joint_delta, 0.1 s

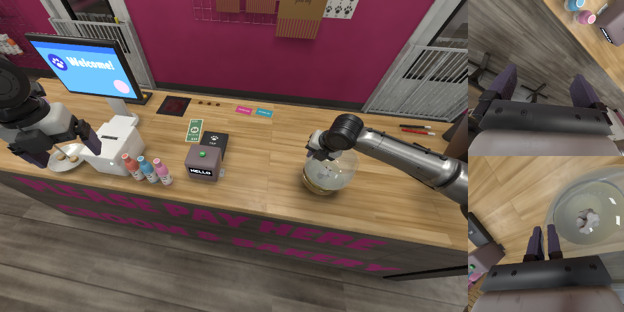R joints 58 69 -63 106 66 -75 83, 523 -420 148, 33 -3 -94, -68 -70 -21, 10. L joints 87 36 -63 86 86 -115 48, 581 231 357, 0 0 -100, 0 -100 0, 94. Torso joints 358. Camera 230 -24 678, 56 -19 -80, -32 -95 0

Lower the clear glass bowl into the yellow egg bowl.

R499498500498499501499515
